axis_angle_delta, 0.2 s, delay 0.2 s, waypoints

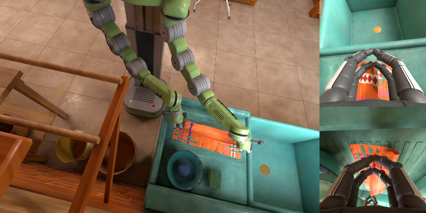R 496 366 56, 20 34 -92, -98 6 -19, 0, tips 19 -3 147, 18 8 148, -18 5 148, -18 -6 148. L 533 769 67, 0 62 -78, 99 -10 -8, 0, tips 18 5 148, 18 -5 149, -18 -5 148, -18 9 148. Camera 790 251 938, -40 -3 -91, -21 98 6

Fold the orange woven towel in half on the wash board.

right position: 2.2 0.0 -2.4; rotation: 0.48 -0.80 -0.36 0.5; gripper: 0.0; thumb: 0.0 1.3 -0.6; index: 0.0 -2.3 -1.1; middle: 0.0 -2.0 -1.1; ring: 0.0 2.0 -1.0
left position: 2.2 0.0 -3.3; rotation: 0.82 0.32 -0.48 6.6; gripper: 0.1; thumb: 0.0 -1.5 -0.8; index: 0.0 2.2 -1.3; middle: 0.0 2.1 -1.1; ring: 0.0 -2.2 -1.1
